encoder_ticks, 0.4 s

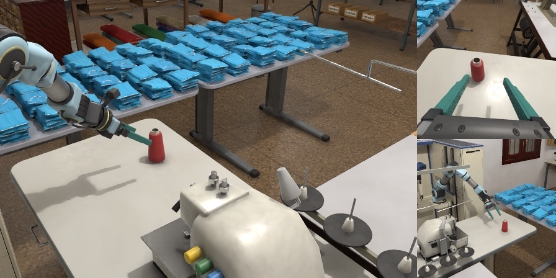R joints -5 37 30 107 69 -34 118, 802 114 138, 76 4 -64, 4 -100 -1, 80. Torso joints 580. Camera 310 -855 766, 53 68 -51, 79 -61 2
1997,2467,2391,3266,2834,1665,3396,80,580

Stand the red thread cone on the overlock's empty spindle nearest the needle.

2016,2496,2443,3270,2756,1637,3407,80,580
